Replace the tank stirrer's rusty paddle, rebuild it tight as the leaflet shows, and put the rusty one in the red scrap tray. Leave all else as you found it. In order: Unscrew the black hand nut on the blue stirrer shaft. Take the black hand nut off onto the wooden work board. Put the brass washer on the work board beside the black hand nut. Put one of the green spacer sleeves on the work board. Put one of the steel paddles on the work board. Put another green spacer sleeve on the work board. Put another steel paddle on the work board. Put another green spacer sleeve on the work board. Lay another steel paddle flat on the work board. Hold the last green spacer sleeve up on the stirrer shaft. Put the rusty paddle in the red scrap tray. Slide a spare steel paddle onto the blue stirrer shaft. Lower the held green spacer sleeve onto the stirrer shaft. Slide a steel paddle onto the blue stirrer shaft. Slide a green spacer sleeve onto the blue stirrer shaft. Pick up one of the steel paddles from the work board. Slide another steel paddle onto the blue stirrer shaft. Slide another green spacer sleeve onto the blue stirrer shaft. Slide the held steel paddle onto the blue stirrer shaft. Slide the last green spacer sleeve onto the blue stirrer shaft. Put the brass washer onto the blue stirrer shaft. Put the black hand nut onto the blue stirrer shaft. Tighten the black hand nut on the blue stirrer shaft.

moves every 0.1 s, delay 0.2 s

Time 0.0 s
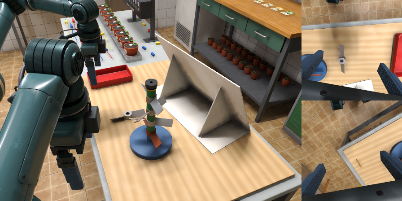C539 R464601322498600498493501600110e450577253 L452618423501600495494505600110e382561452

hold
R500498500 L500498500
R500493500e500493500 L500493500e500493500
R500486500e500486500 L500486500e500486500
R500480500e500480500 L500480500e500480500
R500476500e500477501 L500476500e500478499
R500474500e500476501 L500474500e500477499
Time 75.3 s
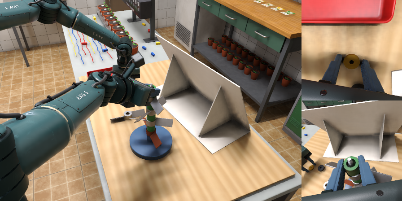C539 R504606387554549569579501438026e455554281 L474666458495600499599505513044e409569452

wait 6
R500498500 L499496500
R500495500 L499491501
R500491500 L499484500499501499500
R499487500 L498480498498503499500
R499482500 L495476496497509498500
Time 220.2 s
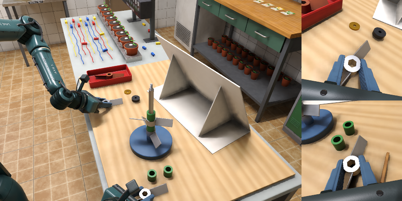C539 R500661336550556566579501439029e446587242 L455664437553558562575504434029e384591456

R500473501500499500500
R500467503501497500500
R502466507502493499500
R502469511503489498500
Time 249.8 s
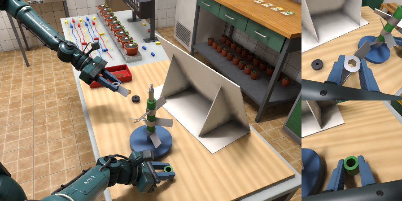C539 R517660352579549537542501409025e450589277 L470632421582552475470502405029e366561463

L505490494500514499500
L504490494500513499500
L503490495500513499500
L504491495500513499500
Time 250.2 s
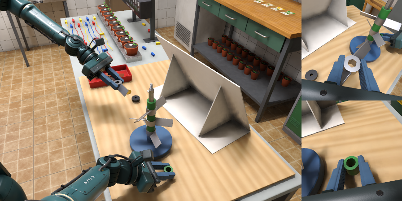C539 R517660352579549537542501409025e450589277 L471629419576551460452503412029e367561463

L505491494500513499500
L508487489500512499500
L511482485500510500500
L513478483501506501500
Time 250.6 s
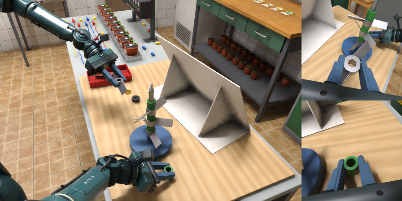C539 R517660352579549537542501409025e450589277 L473625416568550446436503423029e370564463

Re500499500 L514477482501501501500e509510499
L515476482501498501500
L516476482501497501500
L518472482501497501500
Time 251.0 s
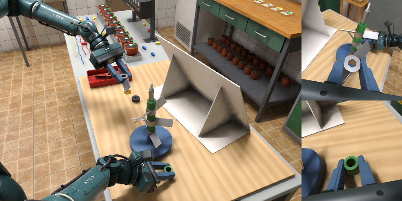C539 R517660352579549537542501409025e450589277 L478616408564553444433503426029e374568462

L517474482501498501500
L517475482501498501500
L517476481501497501500
L516476481501497501500
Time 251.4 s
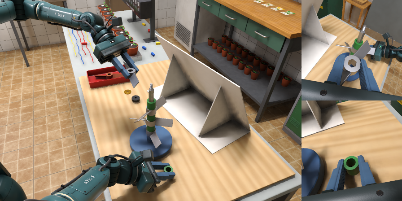C539 R517660352579549537542501409025e450589277 L487604400566555448436504423029e382572461

L516477480501497501500
L517481479501497501500
L518487477500498501500
L519498476500499501500
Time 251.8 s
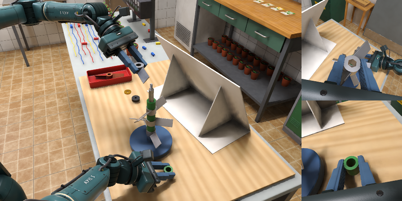C539 R517660352579549537542501409025e450589277 L493596393567557452439504421029e393575458

L519508477
L514511483e518505491
L508508490
L503503496
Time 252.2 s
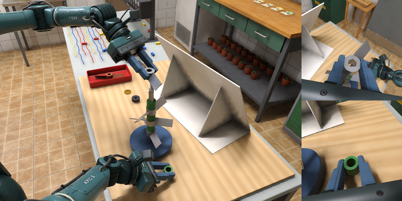C539 R517660352579549537542501409025e450589277 L501598383566558452440504420029e403578453

hold
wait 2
L499500499
L498500498
L498502498
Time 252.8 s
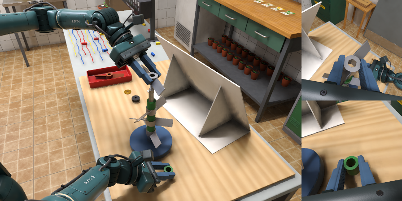C539 R517660352579549537542501409025e450589277 L501599382566557452440504420029e404579453

L499503499
L499506500
L500507500
L500508500
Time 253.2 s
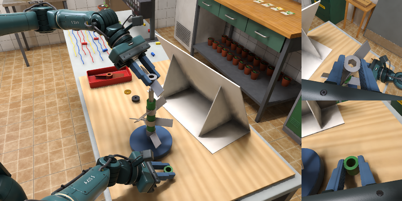C539 R517660352579549537542501409025e450589277 L501600382567557452440504420029e404579453

L499507500
L499505500
L500503499
L500501499
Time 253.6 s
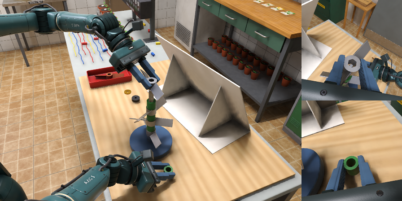C539 R517660352579549537542501409025e450589277 L500603382566557452440504420029e403580453

hold
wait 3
L500501501
L500502501
L500503501
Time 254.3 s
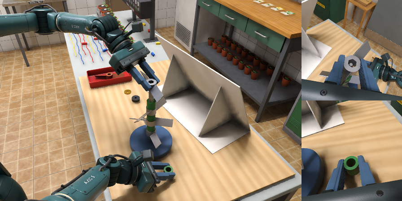C539 R517660352579549537542501409025e450589277 L500604382566557452440504420029e403580453

L500504500
L500506500
L500507499
L500507499
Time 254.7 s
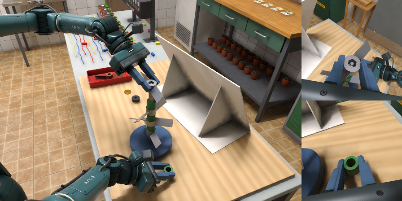C539 R517660352579549537542501409025e450589277 L501605382567557452440504420029e403581453

L500505499
L500504500500501500500
L499502500
hold
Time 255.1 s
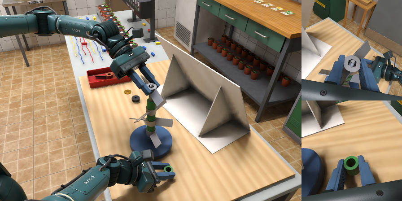C539 R517660352579549537542501409025e450589277 L501608382567557452440504420029e403582453

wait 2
L500500499
L500502499
L500503500
L500505500
